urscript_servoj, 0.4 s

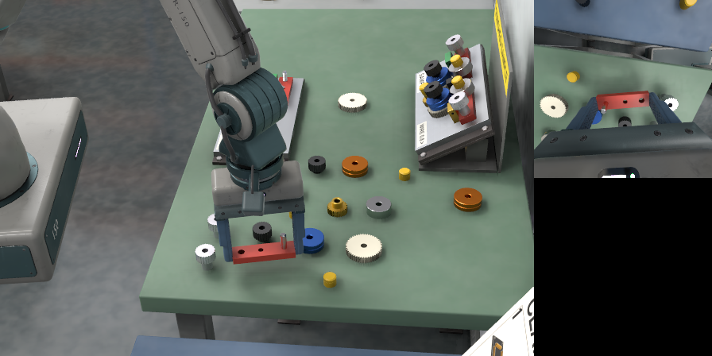R joints -1 32 -24 122 26 31 44, 461 -133 39, 0 1 -100, -100 -6 0, 82. Torso joints 573. Base. Camera 502 -984 790, -3 80 -60, 100 -2 -7
servoj([-0.0247, 0.5634, -0.4181, 2.1237, 0.4549, 0.5415, 0.7744])
rq_move(65)
set_torso([0.573])
set_base([0.000, 0.000, 0.0000])

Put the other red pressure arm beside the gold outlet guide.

servoj([-0.2204, 0.4532, -0.3534, 2.1576, 0.2973, 0.5757, 0.7030])
rq_move(83)
set_base([0.000, 0.000, 0.0005])
